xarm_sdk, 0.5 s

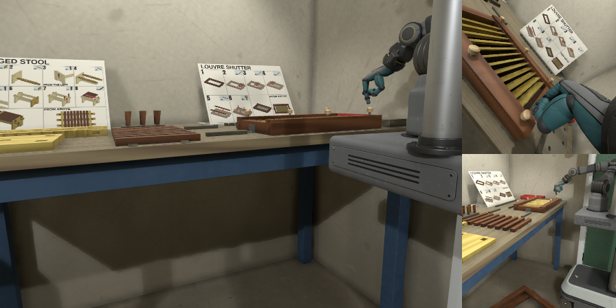R 427 -145 890, 7 2 -100, 97 23 7, 0, tips 20 39 69, 14 44 105, 5 37 66. Base. Camera -389 582 893, 94 -29 -17, -30 -95 -2
arm.set_servo_cartesian([427.3, -144.6, 890.2, 175.9, -0.4, 103.4])
arm.set_gripper_position(0)
arm.move_thumb(20.1, 39.4, 68.7)
arm.move_index(14.3, 44.2, 105.5)
arm.move_middle(4.8, 36.8, 66.1)
base.move(0.0, 0.0, 0.0)

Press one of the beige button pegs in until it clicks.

arm.set_servo_cartesian([420.6, -147.2, 885.8, 176.2, 0.2, 103.0])
arm.move_thumb(17.6, 37.0, 67.1)
arm.move_index(14.2, 39.9, 104.6)
arm.move_middle(4.8, 36.4, 63.0)
base.move(-0.1, 0.0, 0.0)
